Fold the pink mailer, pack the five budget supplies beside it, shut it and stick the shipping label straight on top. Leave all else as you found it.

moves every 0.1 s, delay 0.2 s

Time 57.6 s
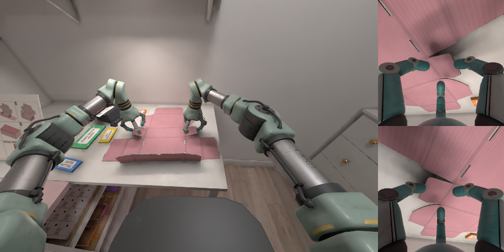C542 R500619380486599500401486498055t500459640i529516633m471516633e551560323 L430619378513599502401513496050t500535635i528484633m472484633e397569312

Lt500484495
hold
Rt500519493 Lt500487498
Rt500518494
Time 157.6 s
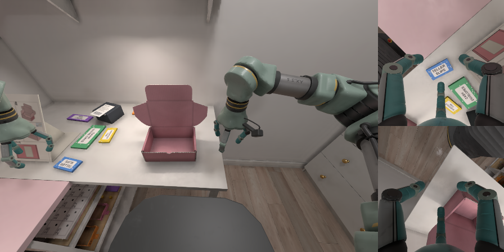C542 R534589331501600500400501498072t500455647i538523647m462522647e600538309 L353597320486598485403489523080t500549647i541476647m459476647e358548259

L518544525513500488500i501499500
L515548523512500489500
L509548515509499492500
L505546507
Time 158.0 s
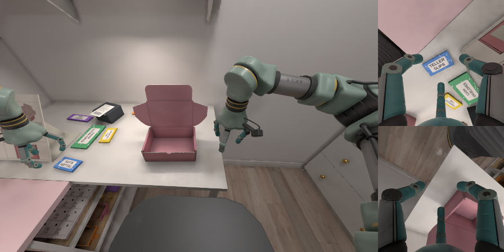C542 R534589331501600500400501498072t500455647i538523647m462522647e600538309 L357607326495600494403496523082t500549647i542475647m457475647e358551259

L503538501
L502529498
L502516498
hold
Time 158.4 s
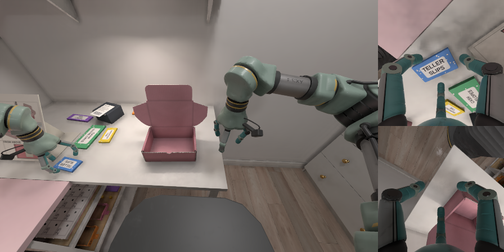C542 R534589331501600500400501498072t500455647i538523647m462522647e600538309 L359622330500600500402500522082t500549647i542475647m457475647e358554259

hold
L501499499
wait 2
Lt500495500i496503500m504502500
hold
Lt500495500
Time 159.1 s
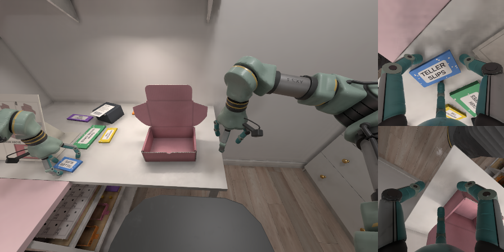C542 R534589331501600500400501498072t500455647i538523647m462522647e600538309 L359626329500600500402500522082t500549647i542475647m457475647e357555260

Lt500495500i496502500m504503500
Lt500495500i495502500m504503500
Lt500495500i495502500m504503500
Lt500494500i496503500m504502500
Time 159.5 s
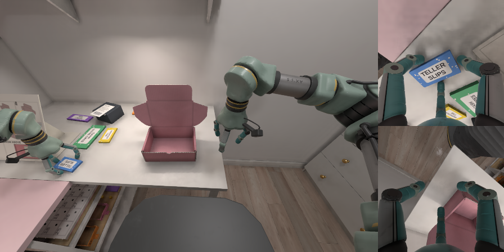C542 R534589331501600500400501498072t500455647i538523647m462522647e600538309 L359626329500600500402500522074t500544647i539478647m460477647e357555260

Lt500494500i496503500m505502500
Lt500494500i496503500m505502500
Lt500497500i495503500m501500500
Lt500497499i496502499m504502499
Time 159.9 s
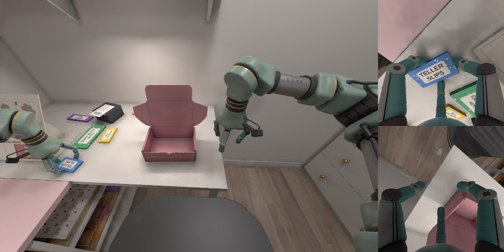C542 R534589331501600500400501498072t500455647i538523647m462522647e600538309 L359626329500600500402500522063t500537647i535480647m464480647e357555260

Lt500494498i492505498m508505498
Lt500491497i489506497m511507497
hold
Lt500493498m510506498
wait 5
L501484499
L501468499
Re498500501 L501448499e500487500
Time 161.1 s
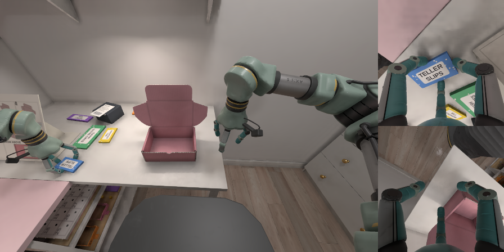C542 R534589331501600500400501498072t500455647i538523647m462522647e600538309 L359626329500600500402500522058t500534646i534481646m466481646e357555260

L503437499e502483502
L516435501e502484507
L533443505500499500500e505484514
L554462509500497500500i490505497m511505497e507488522
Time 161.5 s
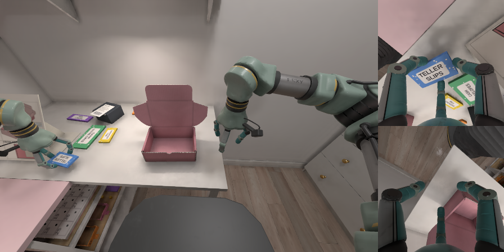C542 R534589331501600500400501498072t500455647i538523647m462522647e600538309 L359613329500600500402500522058t500534646i533481646m466481646e357552258

L568481512499496500500
L577494514499495500500
L580499514499495500500
L579499514500495500500
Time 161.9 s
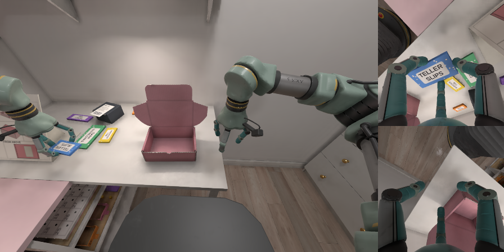C542 R534589331501600500400501498072t500455647i538523647m462522647e600538309 L376598333500600500402500519058t500534646i533481646m466481646e360547266

L579499514500495500500
L579498515500495499500
L581497516500495499500
L581497516501495499500i489504498m510504498
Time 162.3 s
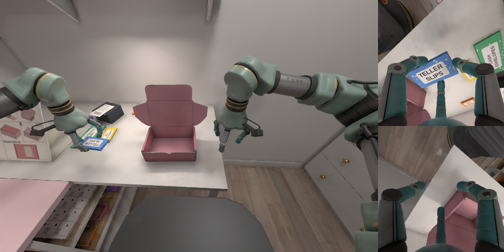C542 R534589331501600500400501498072t500455647i538523647m462522647e600538309 L399598337499600500401499514058t500534646i533481646m466481646e364546277

L580497515501496499500e543498553
L580498514500496500500e548498552
L580498514500495500500e552498550
L580499514500495500500
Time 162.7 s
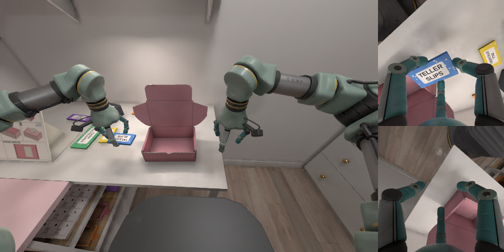C542 R534589331501600500400501498072t500455647i538523647m462522647e600538309 L429597344499600500400499508058t500534646i533481646m466480646e380545298

L578499514501495499500
L572499513501496499500
L565498511501496499500
L549497508
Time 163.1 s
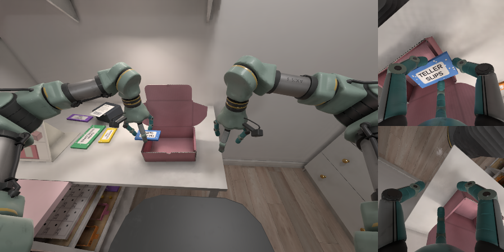C542 R533589330501600500400501498072t500455647i538523647m462522647e599538309 L452598348499600500400499502058t500534646i533481646m466480646e394545311

L534498505500498500500
L518498503
hold
hold
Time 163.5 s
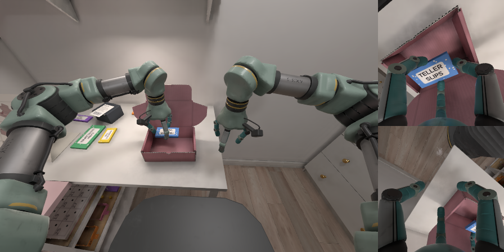C542 R533589330501600500400501498072t500455647i538523647m462522647e599538309 L470597352499600500400499499058t500534646i533481646m466480646e409545319

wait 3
L499499498
hold
Li489504497m511504497
L499499499
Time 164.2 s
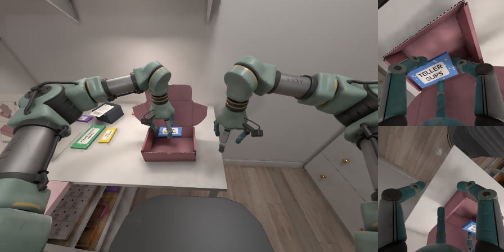C542 R533589330500600500400500498072t500455647i538523647m462522647e599538309 L472597352499600500400499498058t500534646i533481646m466480646e411545320

hold
hold
L499515498
L499531497500500499500
L498545497
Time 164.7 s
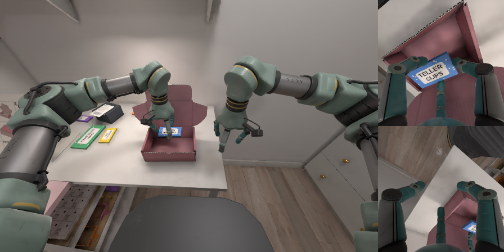C542 R533589330500600500400500498072t500455647i538523647m462522647e599538309 L472598352499600500400499498058t500534646i533481646m466480646e411545320

L499548498
L499547499
L500544499
L500535498
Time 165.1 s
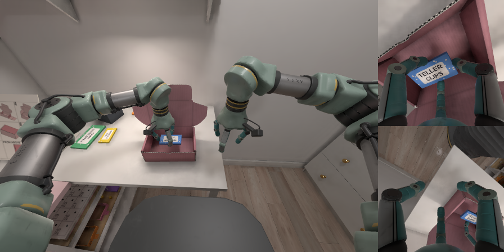C542 R533589330501600500400501498072t500455647i538523647m462522647e599538309 L472612352500600500400500498058t500534646i533481646m466480646e409554320

L500525498
L500513498
hold
hold
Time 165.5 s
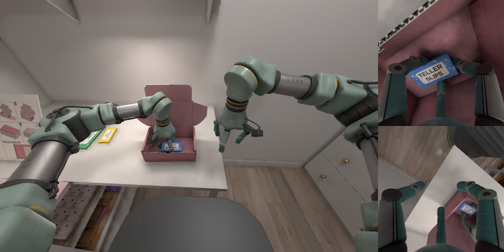C542 R533589330501600500400501498072t500455647i538523647m462522647e599538309 L472624352500600500400500498058t500534646i533481646m466480646e409563319

hold
L500498499t500496499i491502498m509503498
Lt500499500i497501500m503501500
Lt500501500i501500500m499500500
Lt500502500i502499500m498499500
L501498499t500503500i503499500m497498500
Lt500504500i503498500m497498500
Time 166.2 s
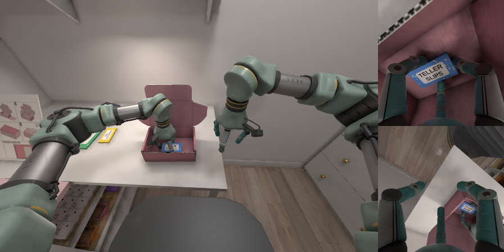C542 R533589330501600500400501498072t500455647i538523647m462522647e599538309 L472625352500600500400500498061t500535646i534480647m465480646e409563319

Lt500508500i504497500m496497500
Lt500507500i502499500m499499500
hold
L500484499
